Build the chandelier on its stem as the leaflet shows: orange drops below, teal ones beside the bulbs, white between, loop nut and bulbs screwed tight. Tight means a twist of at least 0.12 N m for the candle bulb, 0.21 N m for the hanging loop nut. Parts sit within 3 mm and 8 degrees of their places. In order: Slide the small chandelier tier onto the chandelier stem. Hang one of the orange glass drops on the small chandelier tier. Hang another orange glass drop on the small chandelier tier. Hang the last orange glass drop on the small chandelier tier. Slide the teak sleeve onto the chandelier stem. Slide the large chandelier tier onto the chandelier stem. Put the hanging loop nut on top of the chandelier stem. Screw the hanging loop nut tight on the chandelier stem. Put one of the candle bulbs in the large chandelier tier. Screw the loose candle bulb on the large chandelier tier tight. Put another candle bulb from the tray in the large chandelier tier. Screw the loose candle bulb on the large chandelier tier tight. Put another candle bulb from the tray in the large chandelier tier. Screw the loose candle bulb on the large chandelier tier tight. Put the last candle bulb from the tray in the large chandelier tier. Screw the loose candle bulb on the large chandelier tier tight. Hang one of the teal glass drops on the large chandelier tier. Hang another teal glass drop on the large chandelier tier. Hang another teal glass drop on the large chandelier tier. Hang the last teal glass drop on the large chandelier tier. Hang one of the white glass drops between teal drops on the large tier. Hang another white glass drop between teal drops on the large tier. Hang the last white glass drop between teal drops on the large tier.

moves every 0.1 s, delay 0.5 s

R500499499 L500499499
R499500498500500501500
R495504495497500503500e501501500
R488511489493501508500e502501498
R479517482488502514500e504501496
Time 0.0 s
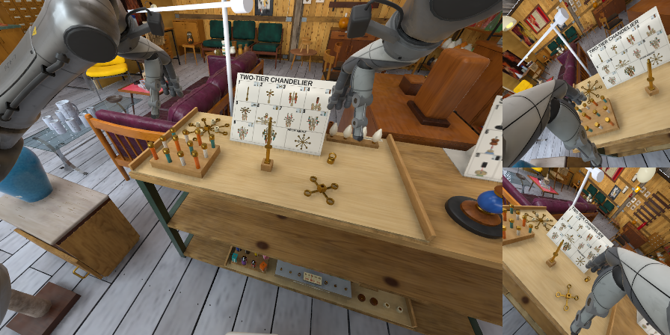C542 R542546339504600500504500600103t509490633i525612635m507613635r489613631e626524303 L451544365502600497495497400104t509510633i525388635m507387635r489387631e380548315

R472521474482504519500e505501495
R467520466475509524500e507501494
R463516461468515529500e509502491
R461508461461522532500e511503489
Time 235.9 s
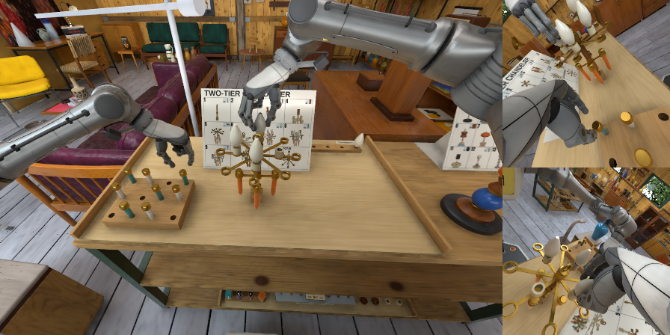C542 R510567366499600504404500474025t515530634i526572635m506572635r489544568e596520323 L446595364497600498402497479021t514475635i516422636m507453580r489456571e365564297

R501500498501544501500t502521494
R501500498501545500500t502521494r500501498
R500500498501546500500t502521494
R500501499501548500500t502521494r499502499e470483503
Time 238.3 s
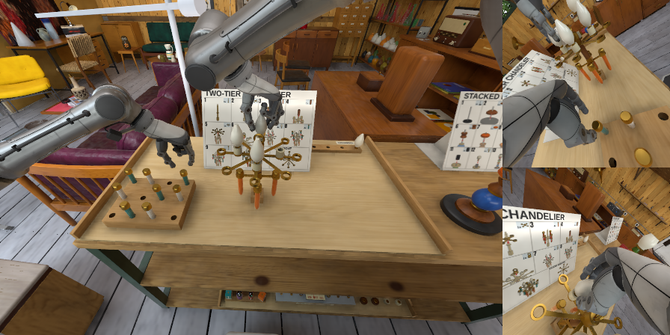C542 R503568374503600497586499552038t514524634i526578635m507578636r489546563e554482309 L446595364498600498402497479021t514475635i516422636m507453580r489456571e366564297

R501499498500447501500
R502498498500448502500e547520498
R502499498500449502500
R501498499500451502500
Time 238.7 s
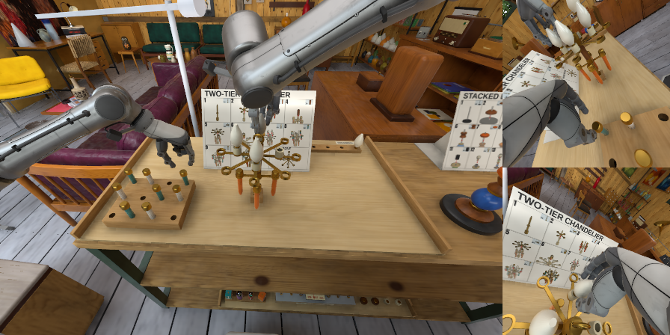C542 R502568371505600499534500594039t514523634i526578635m507578636r489544570e570481309 L446595364498600498402497479021t514475635i516422636m507453580r489456571e366564297

R500498500500455501500e520527509
R500498500500457501500e522549521
R501499500499454501500e518568530
R503500500499451501500t500502500i500499500m500498500
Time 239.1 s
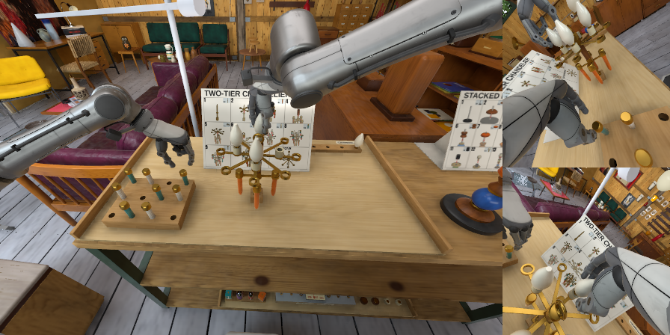C542 R503568366505600502450501587039t514523634i526578635m507578636r489544571e595489307 L446595364498600498402497479021t514475635i516422636m507453580r489456571e365564297

R502500499499448501500t501505500i500495500m500494500
R500498498499451501500t501508500i500492500m500491500
R499498497499468501500t502510500i500490500m500489499
Rt500502500i500499500m500498499
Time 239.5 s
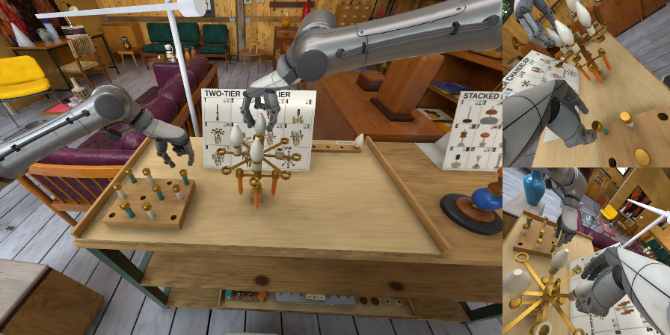C542 R506567365503600504411501546039t514523634i526578635m507578636r489544571e602499311 L446595364498600498402497479021t514475635i516422636m507453580r489456571e366564297

R502499498499498500500t501510497i499497498m499497497r500500498
Rt502519494i498494497m499494496r500500497
Rt502521493i498491497m499491496r500500497
Rt501520494i499489497m500489496r500500497
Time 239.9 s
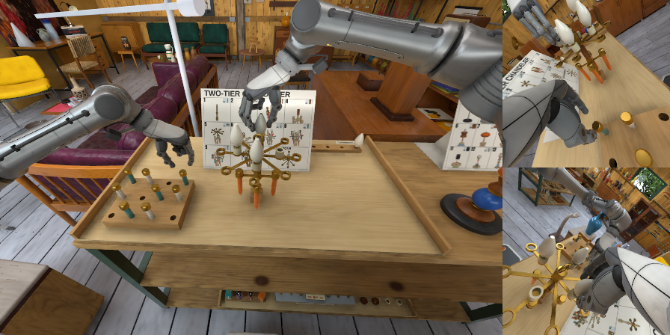C542 R510567366499600505403500477029t515527634i526573636m507572636r489544571e598521322 L446595364497600498402497479021t514475635i516422636m507453580r489456571e365564296

Rt501519495r500500497
Rt501519495r500500497
R501499498500511500500t501519495m500490497r500501497
R501499499500531500500t501520494r500501497e518482486
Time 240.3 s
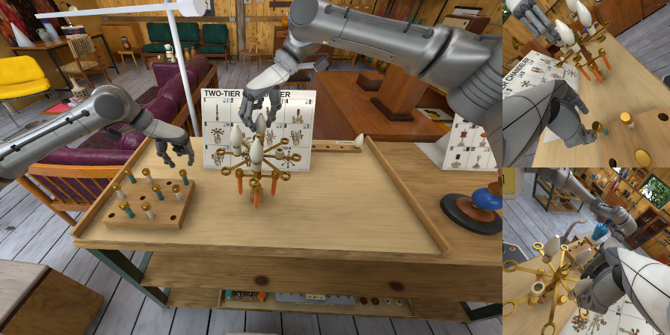C542 R510567366499600503404500473026t515530634i525573635m506572635r489544568e596523324 L446595364497600498402497479021t514475635i516422636m507453580r489456571e365564297

R501499498501545500500t501520494i498490498r500501497
R501499497501548500500t501520494r500501497
R501499497501547501500t501520494
R501499498501547501500t501520494r500501499
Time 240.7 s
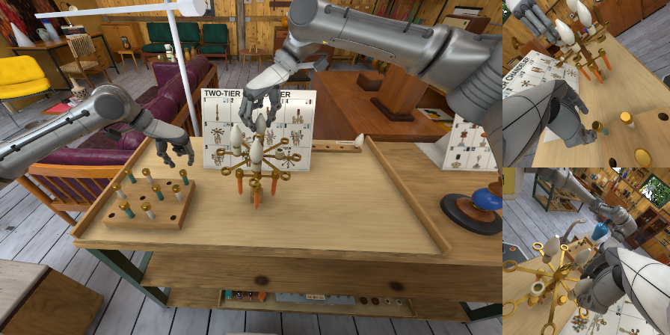C542 R510567366499600503403500474026t515529634i526572635m507571635r489544565e596523324 L446595364497600498402497479021t514475635i516422636m507453580r489456571e365564297

R501499498501547501500t501520494r500501499
R501500498501548500500t501520494
R500500498501549500500t501520494e475482503
R500500498501550500500t501520494
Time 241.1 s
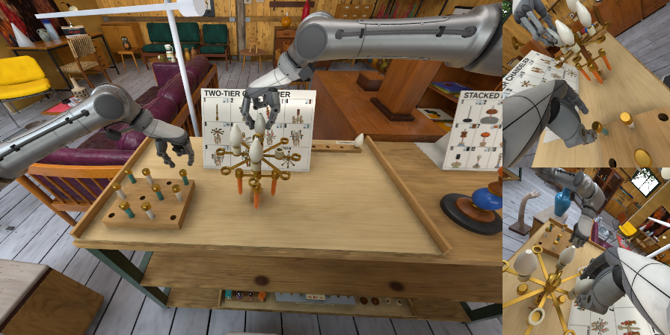C542 R506567365502600503407501537026t515529634i526572635m507571635r489545561e603511316 L446594364497600498402497479021t514475635i516422636m507453580r489456571e365564297

R500499498501550500500t501520494e458482507
R500499499501551500500t501520494
R500500499500551499500t501520494
R500499499500550499500t501520494e444489507
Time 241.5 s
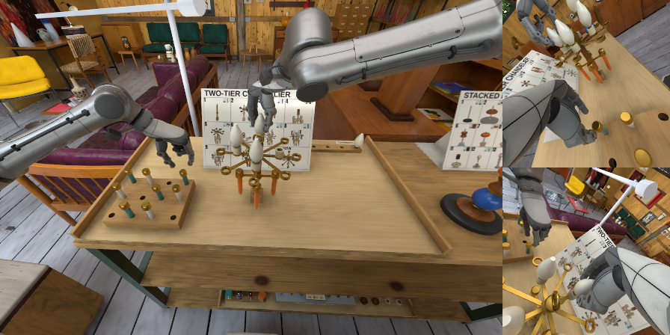C542 R503567367504600501453501588026t515529634i526572635m507571635r489547560e601499311 L446595364497600498402497479021t514475635i516422636m507453580r489456571e365564297

R501499499500550499500t501520494
R501499499500551499500t500520494
R501499499500547499500t500513496i499494498m499494498
R501499498500535498500t500503500i500499500m500499500e463505504
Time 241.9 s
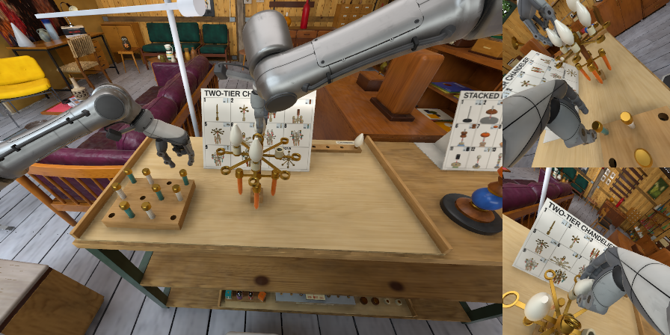C542 R502567371502600499534500594026t515529634i525572635m507571635r489547560e580491314 L446595364497600498402497479021t514475635i516422636m507453580r489456571e365564297

R501499498500523499500t500499500i500501500m500501500
R501499498500511499500
Ri500501500m500501500
Rt500499500i500501500m500501500
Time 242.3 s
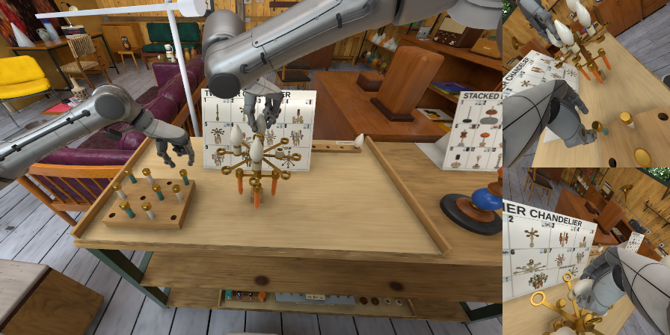C542 R503568374501600497588501548026t515529634i525572635m507571635r489547560e561490316 L446595364497600498402497479021t514475635i516422636m507453580r489456571e366564297

R501500499500494500500t500497500i500504500m500504500
R501500499500475500500t499496500i500504500
R501499499500457500500m500504500r500499501
R502498498500450501500t500499500r500498505e545498496
